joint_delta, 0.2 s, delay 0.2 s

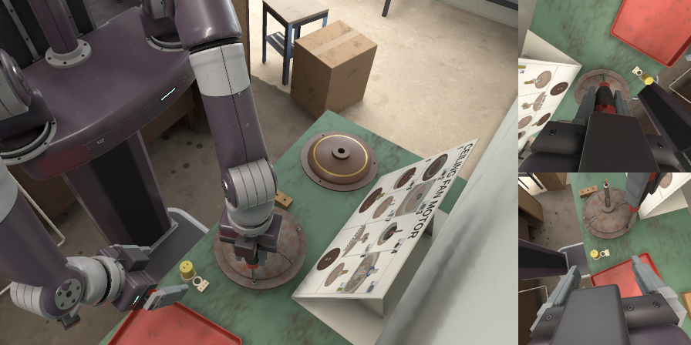R joints 22 14 59 88 51 45 -154, 369 -183 206, 4 58 -82, 100 -7 0, 94. L joints -31 43 26 70 0 41 -34, 469 -54 201, 0 0 -100, -90 -43 0, 33. Torso joints 864. Base. Camera 676 -288 865, -38 47 -80, 78 63 0

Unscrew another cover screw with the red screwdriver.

R500499500500500500500500 L504507495492498509864490 B500500500
